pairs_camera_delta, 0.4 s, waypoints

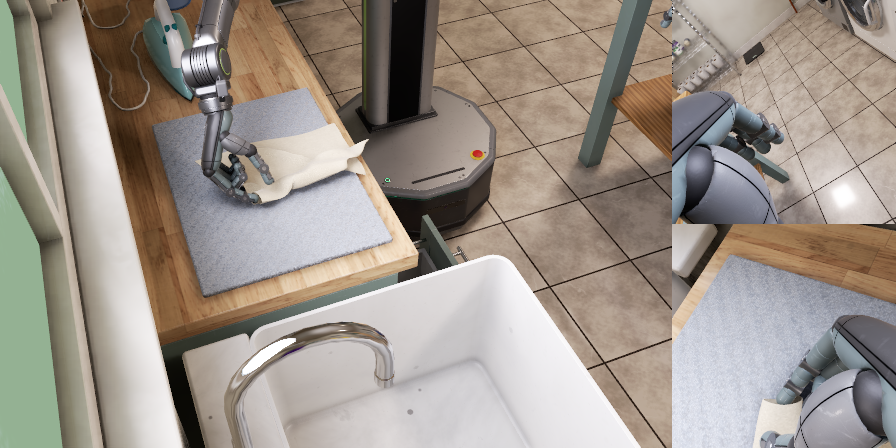R -149 -71 1400, 74 61 28, -65 76 5, 14, tips 18 33 148, 18 78 150, 8 52 88, -12 48 78, -25 47 71. L 730 -387 1517, 3 68 74, -34 -68 64, 114, tips 18 13 147, 25 -124 148, 5 -124 149, -15 -125 145, -33 -123 122. Camera 1879, -3 -68 -73

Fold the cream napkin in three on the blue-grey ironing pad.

R: position x=+2 y=+0 z=+2 rotation rx=+0.2 ry=+0.1 rz=-0.2 grip=-7 thumb thumb_x=+0 thumb_y=+5 thumb_z=+0 index index_x=+1 index_y=-7 index_z=+0 middle middle_x=+0 middle_y=+0 middle_z=+0 ring ring_x=+0 ring_y=+0 ring_z=+0 little little_x=+0 little_y=+0 little_z=+0 | L: position x=+0 y=+0 z=+0 rotation rx=-0.1 ry=+0.0 rz=+0.0
